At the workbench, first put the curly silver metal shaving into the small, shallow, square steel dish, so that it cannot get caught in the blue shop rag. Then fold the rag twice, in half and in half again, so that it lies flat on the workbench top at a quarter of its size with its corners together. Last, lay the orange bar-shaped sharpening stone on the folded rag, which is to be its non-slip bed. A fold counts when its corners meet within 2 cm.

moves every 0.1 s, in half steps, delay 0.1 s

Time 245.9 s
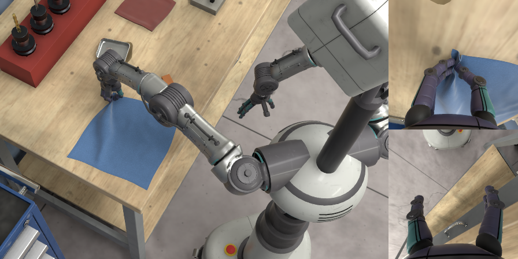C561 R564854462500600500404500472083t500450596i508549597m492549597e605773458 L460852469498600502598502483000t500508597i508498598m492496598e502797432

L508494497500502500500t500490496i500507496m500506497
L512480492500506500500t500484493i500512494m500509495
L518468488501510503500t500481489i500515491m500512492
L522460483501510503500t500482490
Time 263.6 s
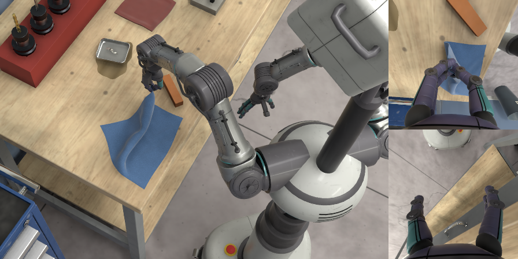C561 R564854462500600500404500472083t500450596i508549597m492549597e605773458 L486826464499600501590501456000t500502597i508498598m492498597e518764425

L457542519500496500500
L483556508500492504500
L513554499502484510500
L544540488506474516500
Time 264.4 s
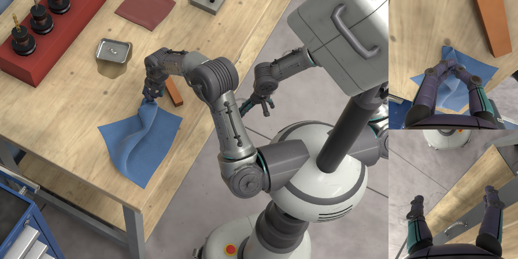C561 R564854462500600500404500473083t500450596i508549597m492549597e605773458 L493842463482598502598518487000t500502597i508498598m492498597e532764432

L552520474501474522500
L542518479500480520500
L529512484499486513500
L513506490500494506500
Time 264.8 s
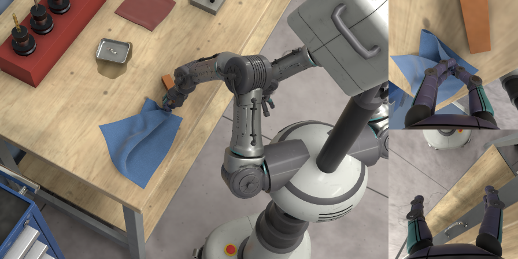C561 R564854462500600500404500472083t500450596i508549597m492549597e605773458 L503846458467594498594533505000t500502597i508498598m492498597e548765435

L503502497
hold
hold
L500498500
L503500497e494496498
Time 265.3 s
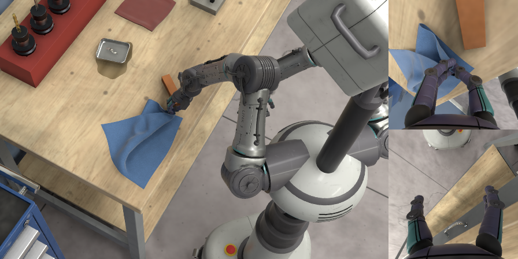C561 R564854462500600500404500472083t500450596i508549597m492549597e605773458 L504846457465594498594535506000t500502597i508498598m492498597e549766435

L512506492500498500500e499496497
L517512490499498502500e507500499
L521514487499498502500e511502500
L521514487499496502500e513502501
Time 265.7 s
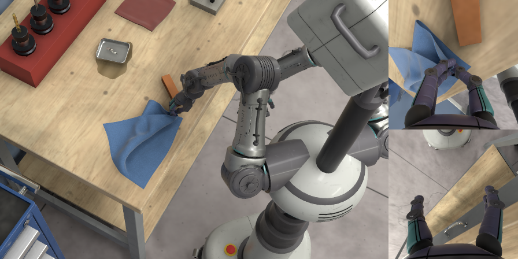C561 R564854462500600500404500472083t500450596i508549597m492549597e605773458 L506848455465594497593535507000t500502597i508498598m492498597e550765434

L515510489500496504500e513504501
L509506493
hold
hold
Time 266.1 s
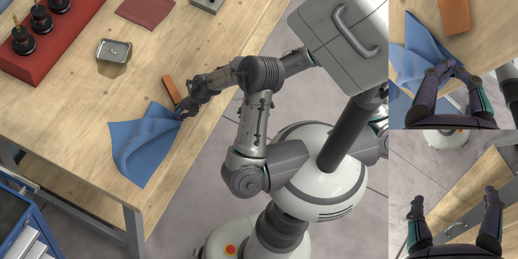C561 R564854462500600500404500472083t500450596i508549597m492549597e605773458 L509850453463593496592537509000t500502597i508498598m492498597e551766434

L500500500
hold
Lt500487492i500511494m500510495
Lt500499497i500500498m500500498
Lt500512499i500488499m500488499
Lt500517500i500484500m500484500
Lt500517500i500483500m500483500
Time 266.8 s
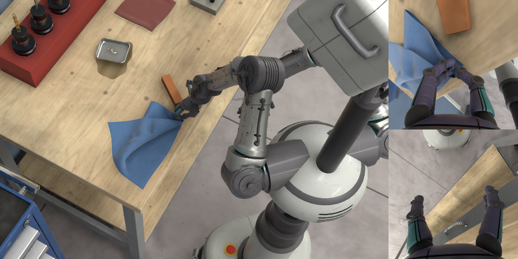C561 R564854462500600500404500472083t500450596i508549597m492549597e605773458 L509850454463593496592537509003t500507596i508493597m492493596e551766435

Lt500509500i500491500m500491500
Lt500503500i500497500m500497500
hold
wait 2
L504500500500500494500
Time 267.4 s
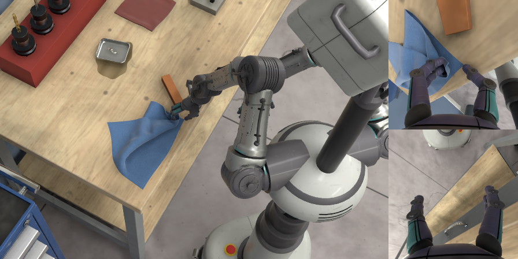C561 R564854462500600500404500472083t500450596i508549597m492549597e605773458 L509850454463593496592537509026t500519596i508482597m492482597e551766435

L509500499502500479500
L512498498502500470500
L513498499502500468500
L517498501502500470500
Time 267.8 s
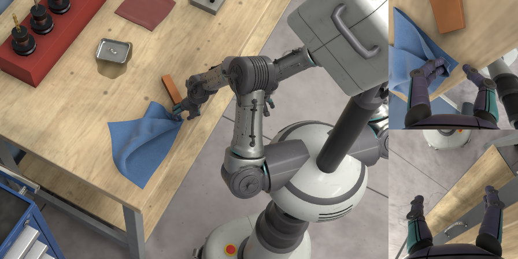C561 R564854462500600500404500472083t500450596i508549597m492549597e605773458 L512850453478598498597522509026t500519596i508482597m492482597e540762431

L519498501501500472500
L519492501503500477500
L516486503503500484500
L503476499499500491500
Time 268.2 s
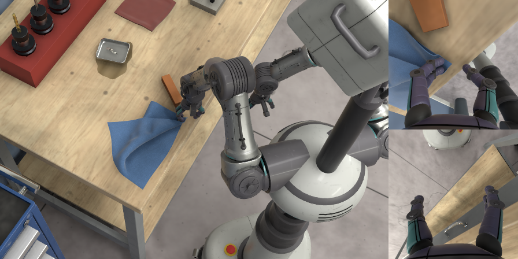C561 R564854462500600500404500472083t500450596i508549597m492549597e605773458 L516849454497600500600503509026t500519596i508482597m492482597e533760427

L480462496500502496500
L450458494501514498500
L421464491500532500500
L403476487500542500500
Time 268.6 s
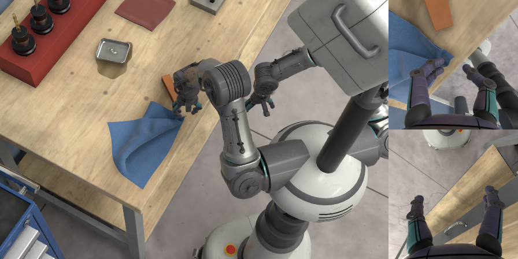C561 R564854462500600500404500472083t500450596i508549597m492549597e605773458 L511842453501600500600499505026t500519596i508482597m492482597e530757422

L395488486502544501500
L393500485501546503500
L395506486499546502500
L399512488500544500500
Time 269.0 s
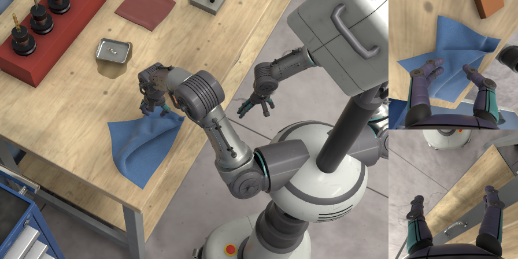C561 R564854462500600500404500472083t500450596i508549597m492549597e605773458 L486839450500600500594500467026t500519596i508482597m492482597e510763415

L408520487500540500500
L422522489499530502500
L442522493499516502500
L465516496
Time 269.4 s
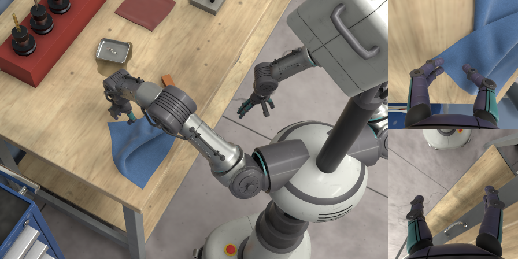C561 R564854462500600500404500472083t500450596i508549597m492549597e605773458 L466844447500600500583500444026t500519596i508482597m492482597e499773414

hold
hold
hold
L500500500
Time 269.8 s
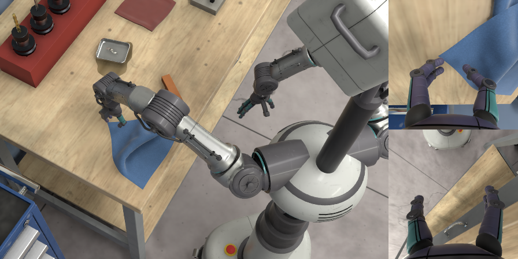C561 R564854462500600500404500472083t500450596i508549597m492549597e605773458 L463845447500600499582500443026t500519596i508482597m492482597e498775414

L500502500
L503510503
L504518506502500501500
L504524506
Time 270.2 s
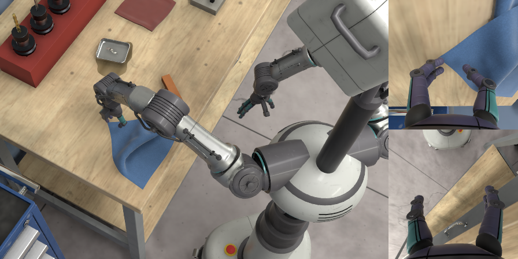C561 R564854462500600500404500472083t500450596i508549597m492549597e605773458 L464847447500600500582500443026t500519596i508482597m492482597e498775414

L503526503
L501522503
L500512500
L500504500
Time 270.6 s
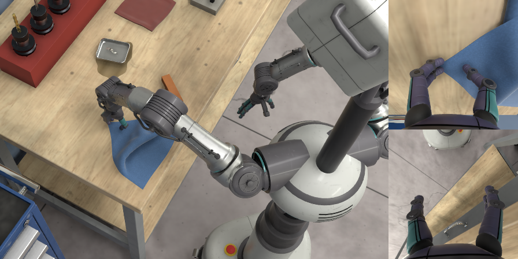C561 R564854462500600500404500472083t500450596i508549597m492549597e605773458 L464852448499600500582501443026t500519596i508482597m492482597e497778416

L500504500
hold
hold
R481484499500500506500 Lt500497500i500504500m500503500
R460470496498500514500 Lt500495500i500505500m500505500
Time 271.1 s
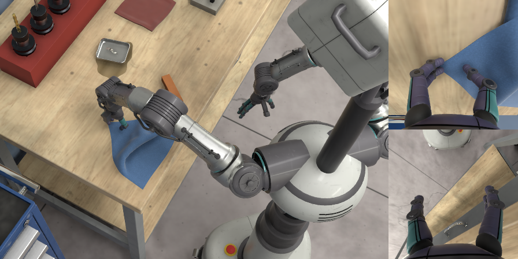C561 R562852462498600500404498472083t500450596i508549597m492549597e605773457 L464852448499600500582501443026t500519596i508482597m492482597e497778416

R439468496497500518500 L501502498i500506500
R420470494497500518500 Lt500495500i500506500m500504500
R411476495499500519500 Lt500495500i500506500m500504500
R409486494498500521500 L500502500t500495500i500506500m500504500
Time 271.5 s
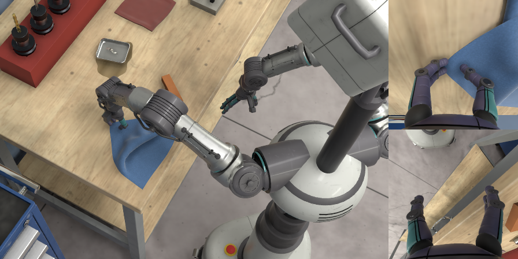C561 R546846461484599498405484473083t500450596i508549597m492549597e600776456 L464852448500600500582501443014t500514596i508489597m492487596e497778416

R407496493498500521500 Lt500495500i500506499m500504500
R410508492498500521500e458556495 Lt500495500i500506499m500504500
R419522492498500521500e470576509 Lt500496500i500505500m500504500
R433532494497500518500e480596517 Lt500496500i500504500m500504500
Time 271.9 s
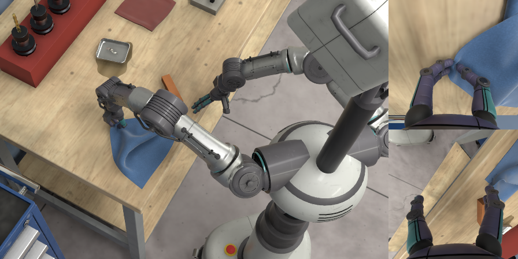C561 R526847459469595496409469473083t500450596i508549597m492549597e591789456 L464852448500600500582501443004t500509596i508496597m492492596e497778416

R460534498498500510500e489592515 Lt500496500i500505500m500504500
R480534500500500504500e494576508 Lt500496500i500505500m500504500
R493526501e500546504 Lt500496500i500506499m500504500
R499518502e499520502 Lt500495500i500505499m500504500
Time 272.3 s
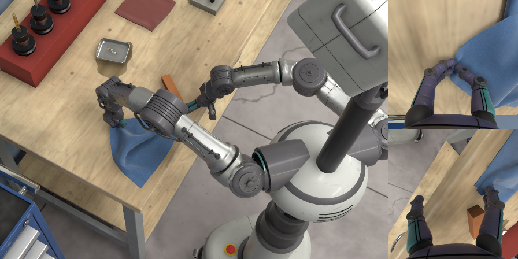C561 R520854459464593495410464473083t500450596i508549597m492549597e590805458 L464852448499600500582501443000t500507597i508498598m492496597e497778416

R500510500e499510502 Lt500499499m500504500
R498506499e501510498 L501502498t500499499i500503499m500505500
R500504500 L504494491500502500500m500506500
L508482482500506500500t500493497i500506497m500503498
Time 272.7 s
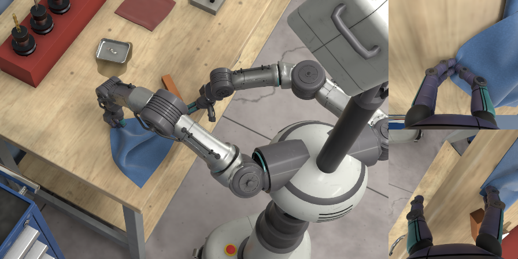C561 R520856459464593495411464473083t500450596i508550596m492549597e590807458 L464851448500600500582501443000t500508597i508498598m492499598e498777415

L512474477500510500500t500487494i500511494m500507495
Ri500498501 L514472473501512498500t500481490i500515491m500511492
L512476477501510498500t500481489i500516491m500511493
L510482482500506500500t500483490e503484477
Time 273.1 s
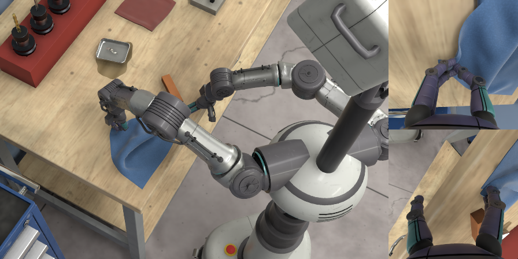C561 R520856459464593495411464473083t500450596i508551596m492549597e590807458 L467846442500600501577500436000t500504596i508498598m492503594e499771410

Ri500497501 L507490490m500507496
Lt500490493
Lt500492495i500507496
R500500500i500497501
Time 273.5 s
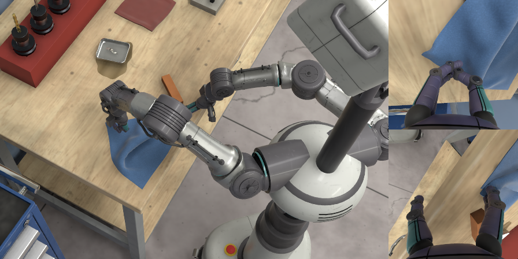C561 R520856459464593495411464473083t500450596i508550596m492549597e590807458 L468845441500600501577500436000t500496592i508507594m492505593e499770408

L502498501500502500500t500504502i500493502m500496502
Lt500506504i500492503m500494503
Ri500497502 L500500500m500495503
Li500495502
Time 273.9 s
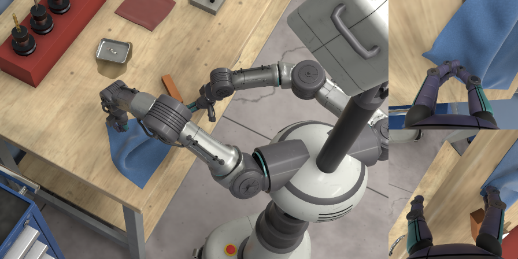C561 R520856459464593495411464473083t500450596i508550596m492549597e590807458 L468844441500600501576500435000t500498594i508503595m492502595e499770408

Ri500496502
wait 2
Ri500496501 Lt500505502
Li500495502
Lm500496502
Ri500496501
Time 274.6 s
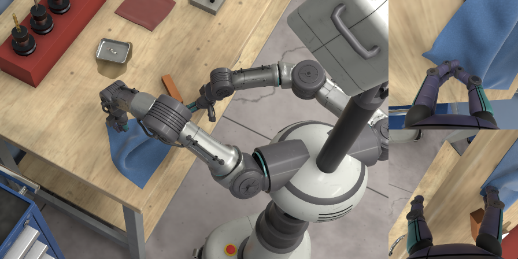C561 R520856459464593495411464473083t500450596i508550596m492549597e590807458 L468845441500600501576500435000t500498594i508503595m492502595e499770408

hold
Lt500505502
Ri500496502
hold
Ri500495502
Lt500505502
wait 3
Lt500504501i500495502
hold
R496494498e499516497 L500498500500496500500t500506502i500493503m500494502e500500500
R492488503e499542493 L498498504497488501500t500514503i500485504m500487503
R496490509500502500500e498538495 L495498507497482501500t500521502i500481503m500480502
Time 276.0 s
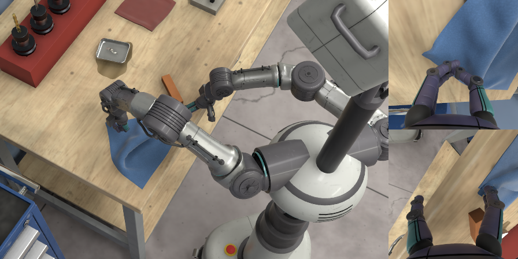C561 R519855459464593495411464473083t500450596i508546598m492549597e590811458 L468844441500600500579500438000t500499593i508504594m492501595e500770409

Ri500502500e501516498 L493498510500478500500t500522502i500476503m500480502
Ri500504499 L495498507500482500500t500515501m500486500
L498498504t500506501m500493500
L500500500500498500500i500497500m500497500
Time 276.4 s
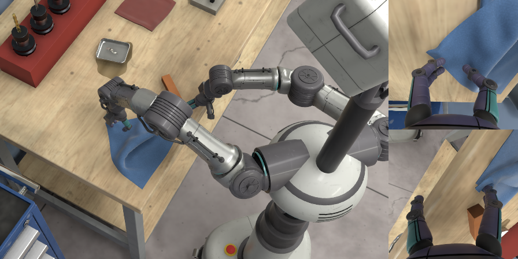C561 R519854460464593495410464474083t500450596i508549597m492549597e590813457 L467844443500600500585500448028t500520596i508481597m492481597e500771411

hold
Lt500499500
R503502499 L499502502500494500500m500501500
R505506498 L496504505500484500500
R506506496 L494508508500476500500m500501499
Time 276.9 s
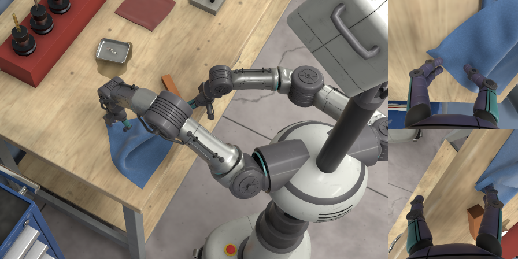C561 R519855460464593495410464474083t500450596i508549597m492549597e590814458 L466845443500600500587500451028t500520596i508480597m492480597e500771412

R509502495 L494512508500472500500
R509502493 L495514507500470500500
R508502492 L496516505500470500500
R506502496 L498518504502474501500
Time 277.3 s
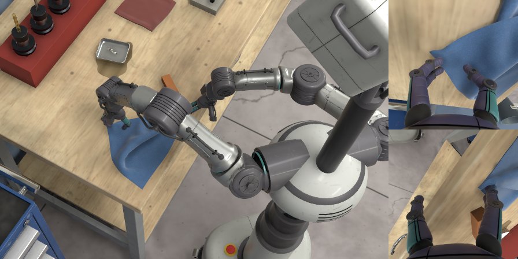C561 R521856458464593495410464474083t500450596i508549597m492549597e592814459 L465848445500600500596500471028t500520596i508480597m492481596e500774415

R503504499 L498518504502480501500
R500504500 L499516502500488500500
Ri500499500 L500514500
L500510500
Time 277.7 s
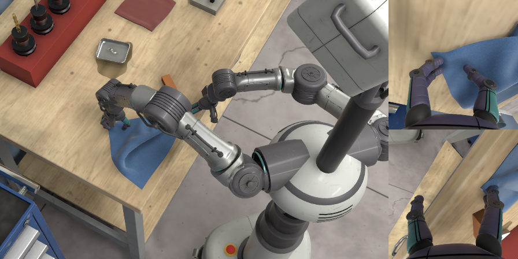C561 R521856458464593495410464474083t500450596i508551596m492549597e592814460 L465851446500600500599500484028t500520596i508481597m492481596e499776417

Li500501500
Ri500498501
Ri500497501
Lm500499501
Lt500496500i500504500m500503500
Ri500497501 Lt500495500i500505500m500504500
Lt500495500m500504500
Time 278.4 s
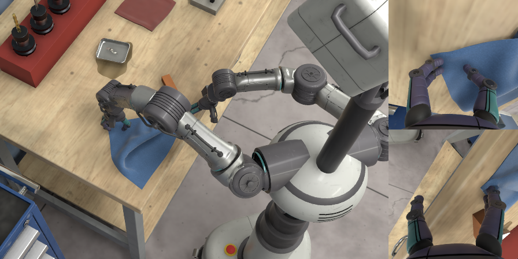C561 R521856458464593495410464474083t500450596i508550596m492549597e592814460 L465852446500600500599500484025t500518596i508482597m492482596e499776417

Lt500495500i500505500m500504500
Ri500496502 Lt500495500i500504500m500504500
Lt500495500i500504500m500504500
Lt500495500i500504500m500504500
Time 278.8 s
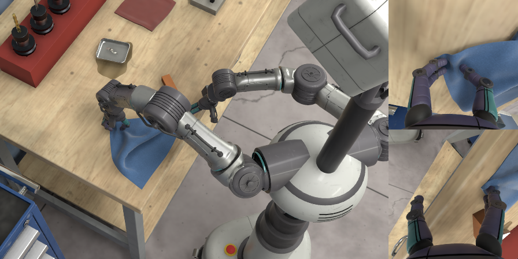C561 R521856458464593495410464474083t500450596i508550596m492549597e592814460 L465852446500600500599500484016t500514596i508487596m492486596e499776417

Lt500495500i500504500m500504500
Lt500495500i500504500m500504500
Lt500495500i500504500m500504500
Ri500495502 Lt500495500i500504500m500504500
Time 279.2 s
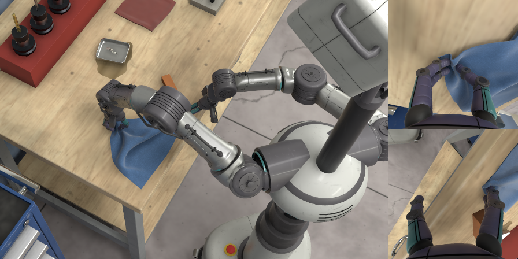C561 R521856458464593495410464474083t500450596i508550596m492549597e592814460 L465852446500600500599500484005t500508596i508491596m492491596e499776417

Lt500495500i500504500m500504500
Lt500495500i500504500m500504500
Lt500500499i500504500m500505500
Lt500500499i500505500m500505500
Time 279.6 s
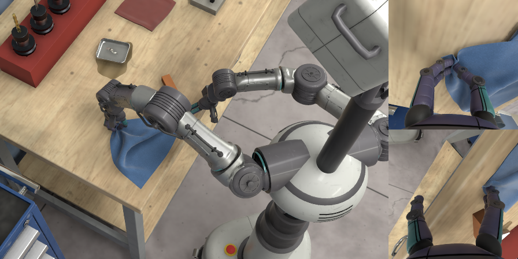C561 R521856458464593495410464474083t500450596i508550597m492549597e592814460 L465852446500600500599500484000t500505597i508495597m492494597e499776417

Li500505500m500506500
Ri500494502 Li500505500m500506500
Lt500499499m500501499
Lt500491496i500506497m500506497
Lt500485492i500510494m500510494
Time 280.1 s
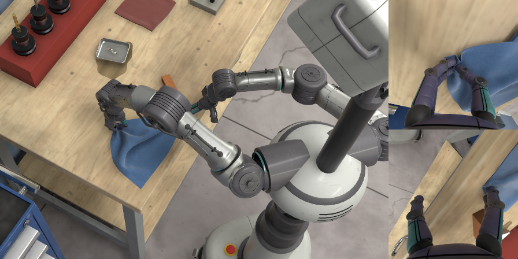C561 R521856458464593495410464474083t500450596i508550597m492549597e592814460 L465852446500600500599500484000t500507596i508499597m492498597e499776417

Lt500481490i500512493m500513493
hold
Li500512493
hold
Ri500494502
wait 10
Ri500493502
L502496494500504500500
L504486491500508500500
Ri500494503 L507476488500514500500
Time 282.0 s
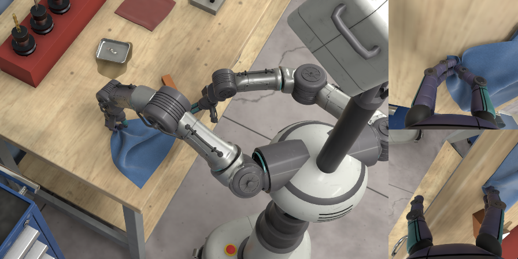C561 R521856458464593495410464474083t500450596i508549596m492549597e592814460 L465851445500600500598500482000t500506596i508499597m492498596e499775416

Ri500494503 L513470484500520500500
L514472482500520500500
L513480486500518500500
L508488491498512499500
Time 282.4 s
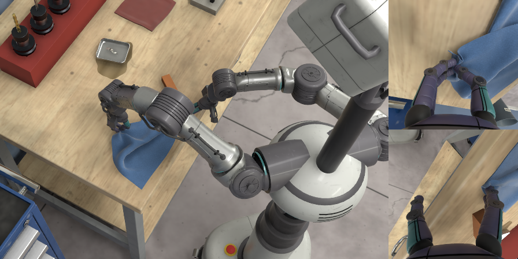C561 R521856458464593495411464474083t500450596i508549597m492549597e592814460 L468845442500600500595500469000t500505596i508499597m492498596e501769411

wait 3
Ri500494502
hold
hold
L510486491502512501500
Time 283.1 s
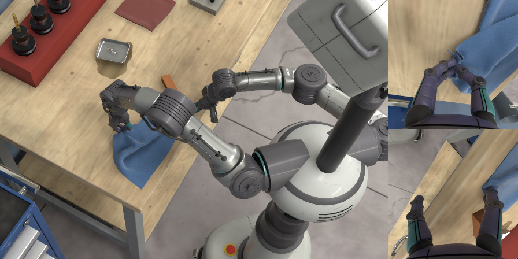C561 R521856458464593495411464474083t500450596i508549597m492549597e592814460 L468844441500600500594500466000t500505596i508499597m492498596e502769411

L520472483502524501500
L529466478501536503500
L534466475501544503500
L536474472502546501500
